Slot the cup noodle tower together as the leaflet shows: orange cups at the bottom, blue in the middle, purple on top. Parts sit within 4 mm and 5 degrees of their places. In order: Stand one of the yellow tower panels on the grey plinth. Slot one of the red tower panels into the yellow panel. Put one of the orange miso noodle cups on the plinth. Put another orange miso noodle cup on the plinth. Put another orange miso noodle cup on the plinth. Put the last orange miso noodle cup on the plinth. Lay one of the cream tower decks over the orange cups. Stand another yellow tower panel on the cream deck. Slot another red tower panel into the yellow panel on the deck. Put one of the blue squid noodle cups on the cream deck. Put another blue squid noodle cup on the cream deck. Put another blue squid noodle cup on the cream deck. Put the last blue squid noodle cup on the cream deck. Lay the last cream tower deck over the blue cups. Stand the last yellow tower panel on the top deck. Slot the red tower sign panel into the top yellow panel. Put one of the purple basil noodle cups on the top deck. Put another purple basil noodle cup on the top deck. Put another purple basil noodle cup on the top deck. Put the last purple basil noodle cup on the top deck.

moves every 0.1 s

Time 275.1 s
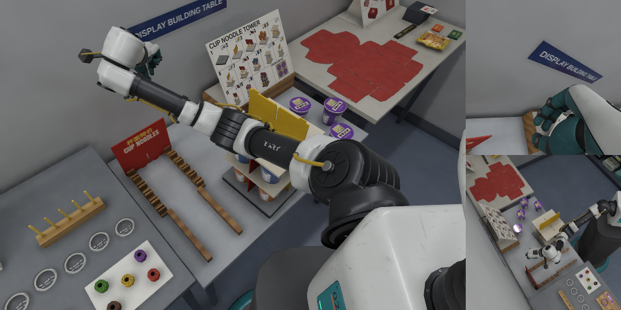C553 R435633421506598518488483598008t515535624i524558625m506558625r490540566l479539560e501630361

B484476540
B486480535
B487482531
B490485525
B492488521
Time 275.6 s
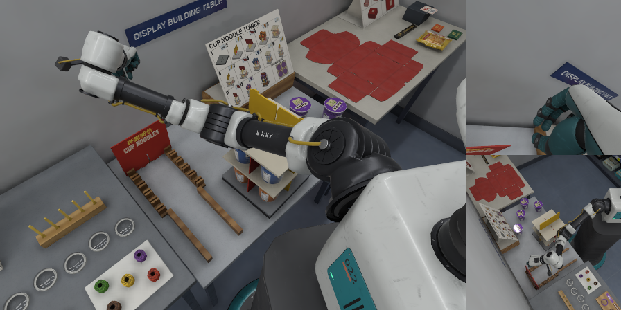C553 R422633416504598518476483596008t515535624i524558625m506558625r490540566l479539560e494630365

B494491515
B496494510
hold
hold
hold
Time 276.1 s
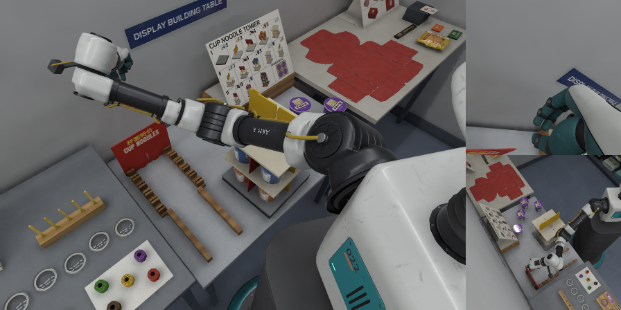C553 R418633415503598519473483595008t515535624i524558625m506558625r490540566l479539560e492630366

hold
hold
R500510501500497500500t500497500i500503500m500503500
R499522501499494501500t500495500i500505500m500505500
R498534501499491502500
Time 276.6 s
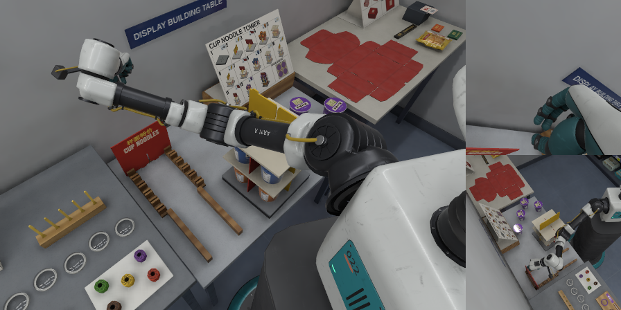C553 R417639415502598518469483593013t515533624i524561625m506561625r490540566l479539560e495631368

R497541502498489502500
R496546502498487502500m500501500
R496547502498487502500
R496549501498487502500
R496548502498487502500
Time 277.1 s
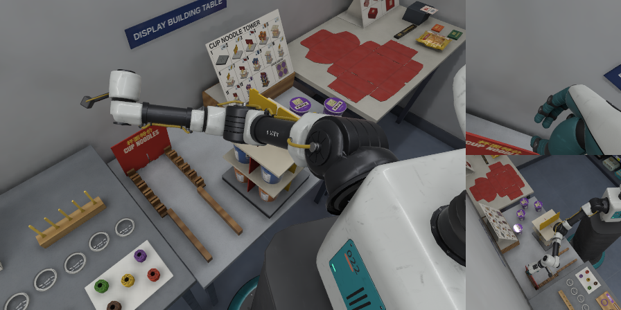C553 R414664416495599514448485584018t515530624i524563625m506564625r490540566l479539560e508637373

R496546502499488502500
R496542502499489502500
R497532501499491501500
R498520500499494501500
R499509499
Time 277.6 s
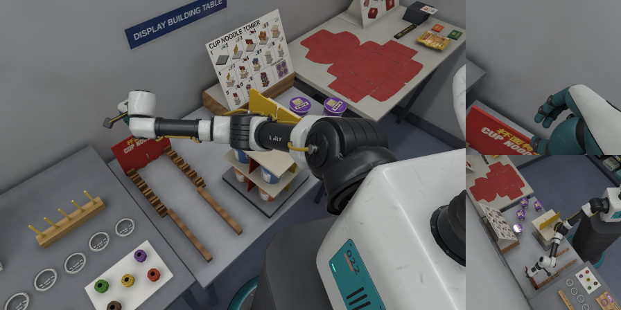C553 R412684417491599511434486574018t515530624i524563625m506564625r490540566l479539560e511642371

hold
hold
hold
hold
R500506499
R500514498
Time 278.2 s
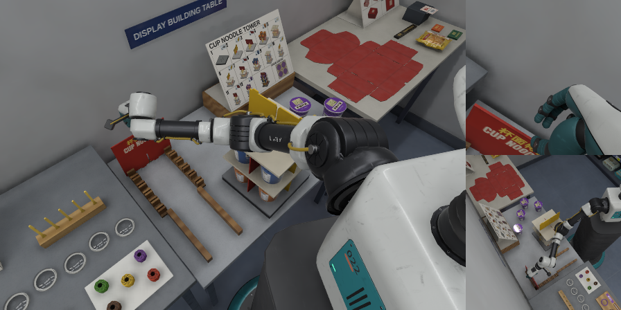C553 R412686418491599511434486574018t515530624i524563625m506564625r490540566l479539560e511642370

R500519498
R501518498
R501515498
R501511499501499501500
R501505499
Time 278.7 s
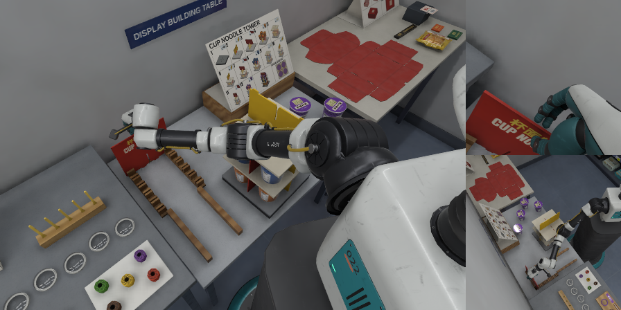C553 R411696417490599511434486573018t515530624i524563625m506564625r490540566l479539560e509645366

R502500499500500500500
hold
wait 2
R501498499
Rt500505500i500495500m500495500
R501499499
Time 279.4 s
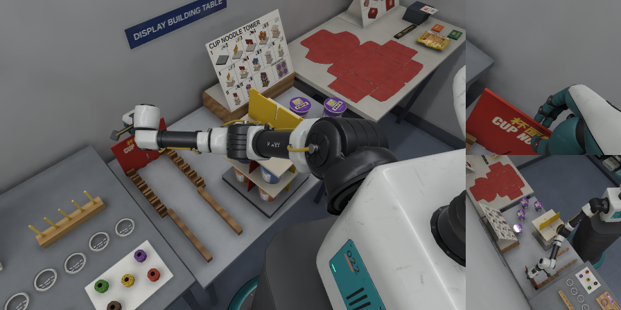C553 R412697417491599511434486573016t515531624i524562626m506562626r490540566l479539560e509646366

Rt500505500i500494500m500494500
Rt500504500i500494500m500494500
Rt500504500i500494500m500494500
Rt500504500i500494500m500494500
R501492499t500501499i500498499m500499499
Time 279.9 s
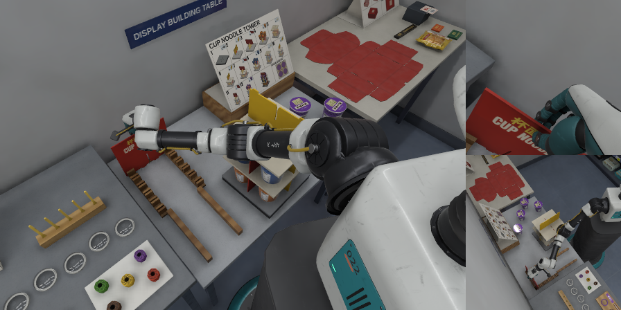C553 R412697417490599511434486573001t515537625i524554626m507554626r490540566l479539560e509646366

R501483498t501508497i499497498m499497498r500500499l500501499
R501472498t501515494i498495497m499495496r500500497l501500497
R501463498t502518493i498493497m499493496l501500497
R499456496501500499500t502516494i498492497r500500497l501501497
R497450493502499498500r500500497l501501497
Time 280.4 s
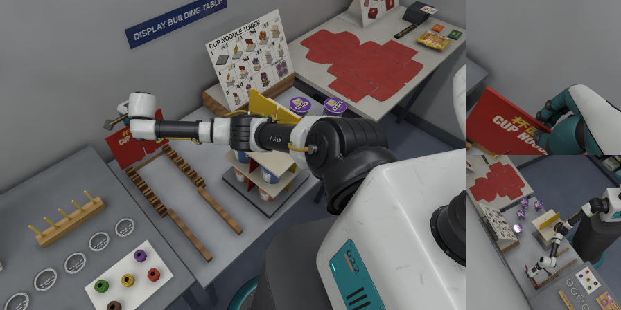C553 R411682416491599511434485573000t515539624i524553625m506553625r490540563l479539557e511641372

R495448487503499497500r500500497
R494451480503499498500r500500497l500500498
R492454473502498499500
R490460467r500501497l500500498
R489463462500498500500
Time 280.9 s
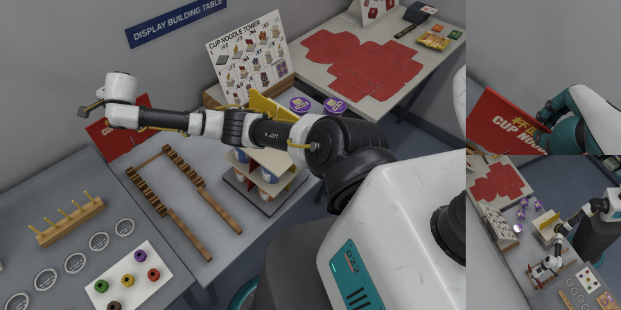C553 R407657405493599515431484571000t515539624i524553625m506553625r490540559l479540553e505638370

R488467459499498501500
R488469458499498501500r499501499l500501499
R489470457499497501500
R490469456499497501500
R491470456498497501500r500501499l500501499
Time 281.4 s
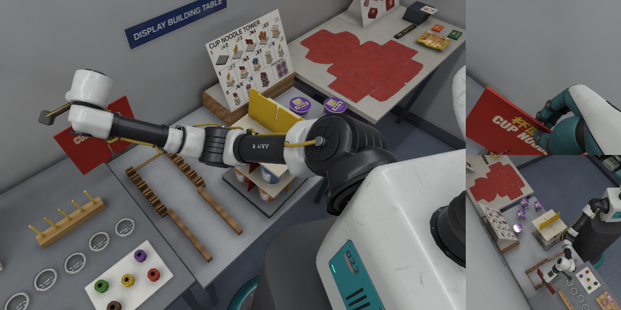C553 R401641382490599513429484568000t515539624i524553625m506553625r490541557l478541552e491640355

R492470456498497500500
R493470456499497500500
R493471456499496500500
R493471456498496500500
R494470456498496500500
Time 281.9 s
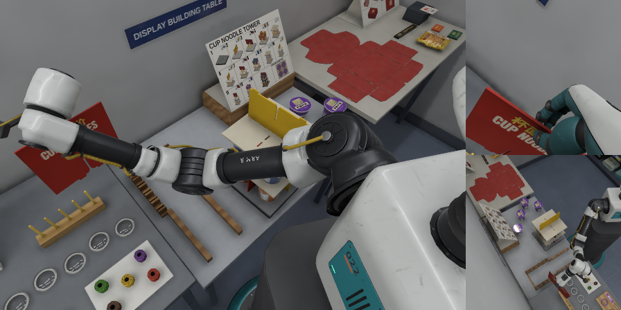C553 R396626358489599509424486564000t515539624i524553625m506553625r490542556l478542551e478635334

R495470455499496500500
R495470455500496500500
R495470454499496499500
R495470455499497499500
R495471456500497500500
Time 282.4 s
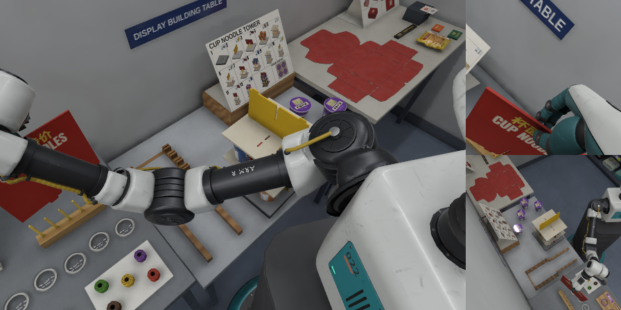C553 R392611334490599507420488558000t515539624i524553625m506553625r490542556l478542551e470624313

R496471456500496500500
R497470455500496500500
R497470455500497500500
R498471455500497500500
R499472456501496501500
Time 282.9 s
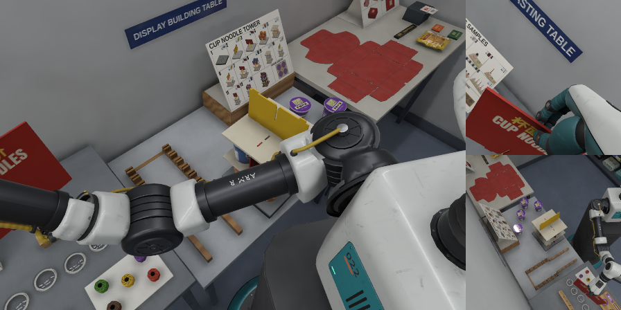C553 R390595310490599507416488553000t515539624i524553625m506553625r490542556l478542551e467610295

R499473458501496501500t501515495r500501499
R500476464500497501500
R501482473
R501490484500499501500
R501495493
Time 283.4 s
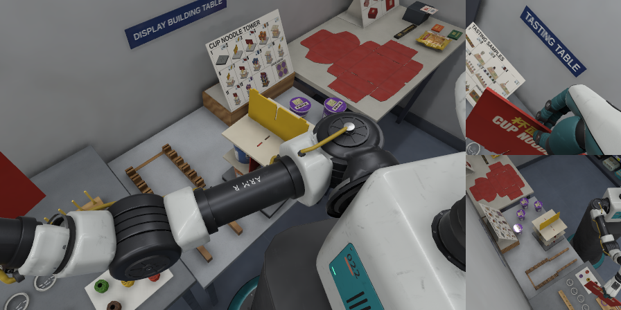C553 R389586293488599507414486549000t515539624i524553625m506553625r490543556l478542551e469599285

hold
hold
hold
hold
hold
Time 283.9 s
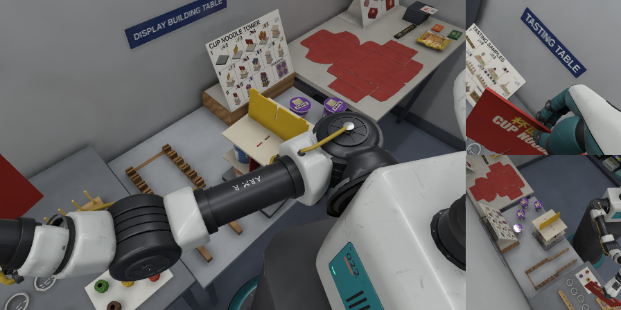C553 R389585293488599507414486549000t515539624i524553625m506553625r490543556l478542551e469599285

B497499499
Rt501515494i498491496 B492497498
B486495496
B480492494
B473490493
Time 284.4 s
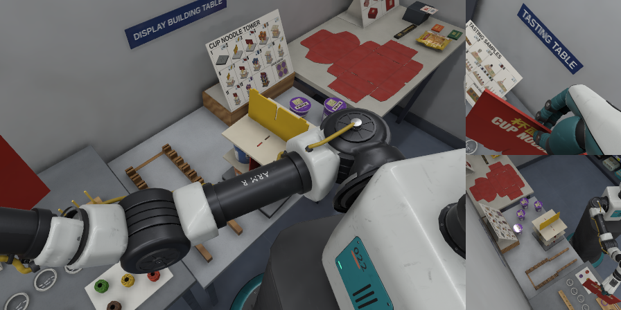C553 R394586298488599507415486550000t515539624i524552625m506553625r490543556l478542551e474599289

B468489492
B464487490
B459485489
B455484488
B451483486
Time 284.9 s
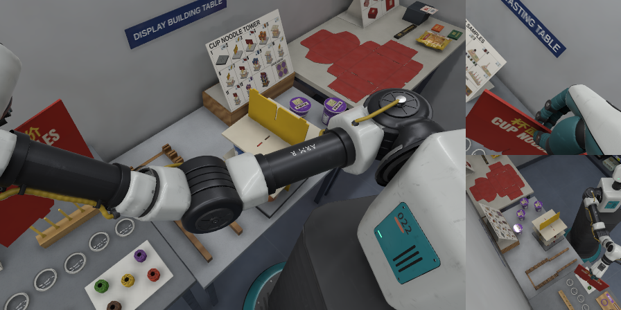C553 R414585316488599508417486553000t515539624i524552625m506553625r490543556l478542551e494599304

B448481485
B445480485
B442479484
B440479484
B439479483
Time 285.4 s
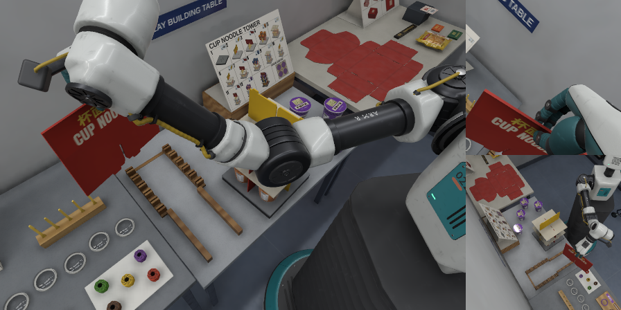C553 R445585342489599508420486558000t515539624i524552625m506553625r490543556l478542551e524599325

B439479483
B438478483
B439478483
B441479484
B441479484
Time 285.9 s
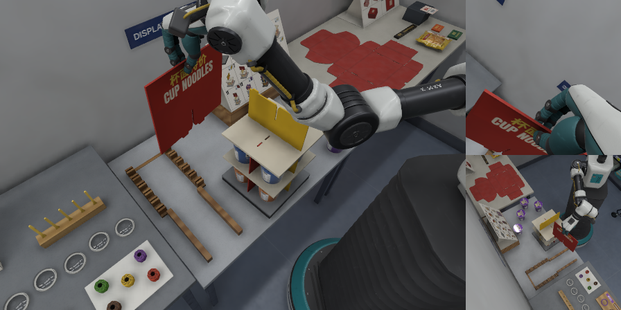C553 R480585367489599509424486563000t515539624i524552625m506553625r490543556l478542551e558599345

B444480485
B446481485
B450482486
B454484488
B459485489
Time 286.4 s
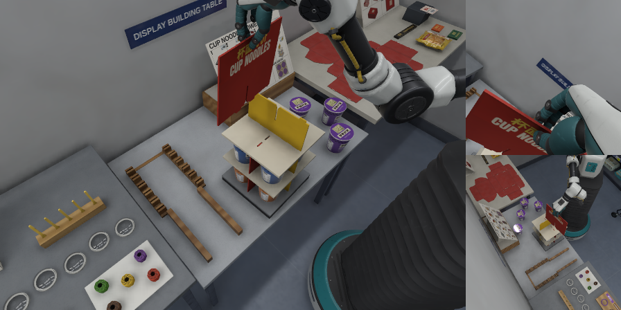C553 R512585387489599510427486567000t515539624i524552625m506553625r490543556l478542551e588599360

B463487490
B468489491
B473490492
B479492494
B485494496
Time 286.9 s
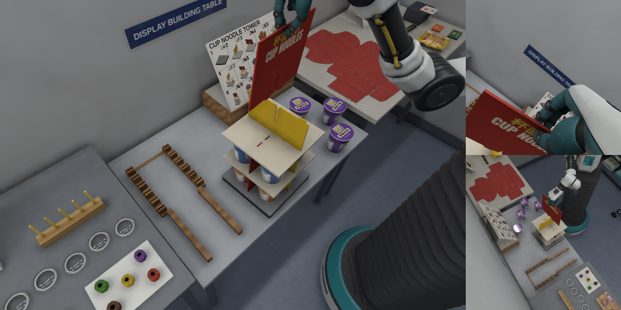C553 R530585397490599510430486569000t515539624i524552625m506553625r490543556l478542551e606599369

B491497498
hold
hold
hold
hold
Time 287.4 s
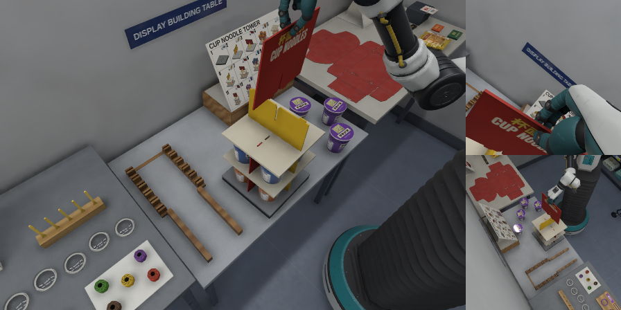C553 R533585399490599510430486570000t515539624i524552625m506553625r490543556l478542551e608599370

hold
Rt502516494
hold
hold
hold
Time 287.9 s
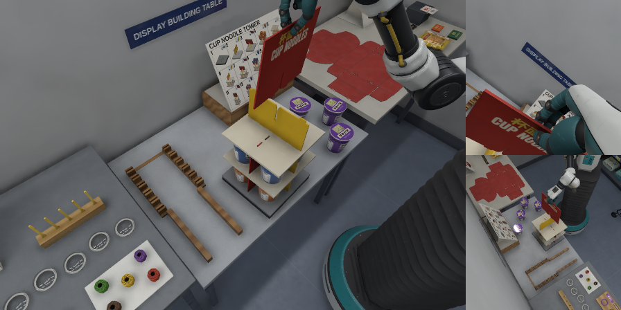C553 R533585399490599510430486570000t515539624i524552625m506553625r490543556l478542551e608599370

R499508497500501498500
R498518497500502497500
R497526497500503496500
R497528497500503496500
R499526497500502497500
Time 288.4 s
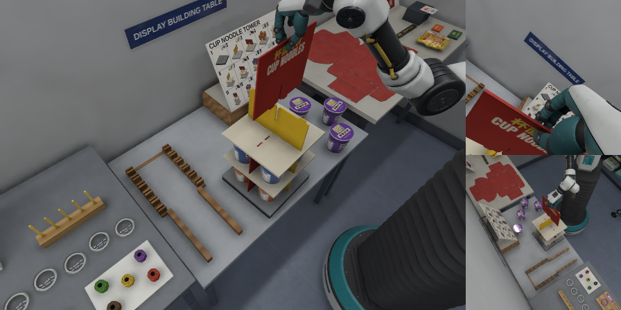C553 R532596398496599510432490573000t515539624i524552625m506553625r490543556l478542551e609603369

R500524498
R501524498
R502525498
R502522498
R501516499
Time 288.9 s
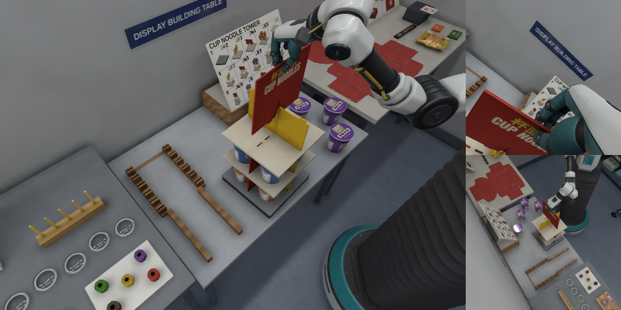C553 R531610398497599510432491573000t515539624i524552625m506553625r490543556l478542551e611614368

R501508499
hold
hold
hold
R502499498
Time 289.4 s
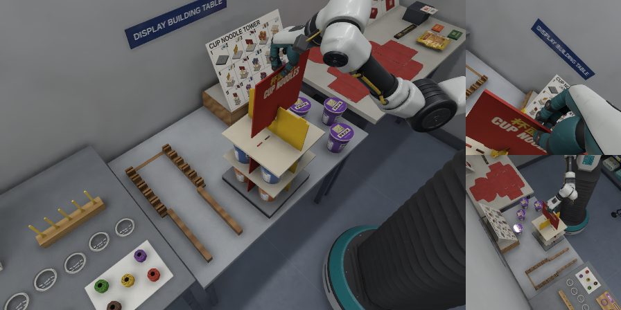C553 R531613398497599510432491573000t515539624i524552625m506553625r490543556l478542551e612615368

R502501498
R501503499
R501504499
R501504499
R501503498
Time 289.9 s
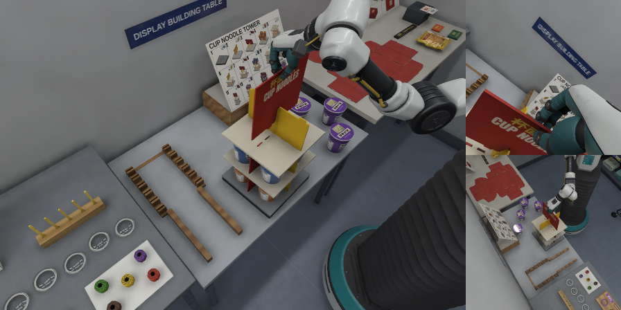C553 R531615398497599510432491573000t515539624i524552625m506553625r490543556l478542551e613617368

R501503498t503516493i497491496m500494497
R501504498
R501504498
R501504499
R501504499
